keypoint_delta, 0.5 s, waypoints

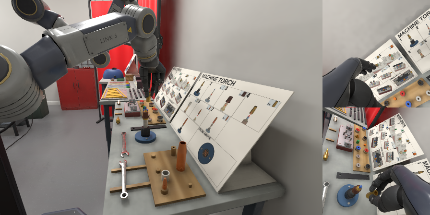R -42 125 538, 0 100 0, 29 0 96, 3, tips 16 38 124, 24 56 125, 6 56 125, -10 43 56, -22 42 51. L -64 -53 818, 0 100 0, -97 0 -23, 96, tips 15 12 123, 21 -106 124, 4 -106 125, -13 -107 122, -28 -104 102. Base. Camera 328, 1 32 95, 100 -4 0

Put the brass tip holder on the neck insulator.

R484517530502501504498501496t501512496i498494498m500493496r500500500l501499501 L500500500500500500500500500 B500500500
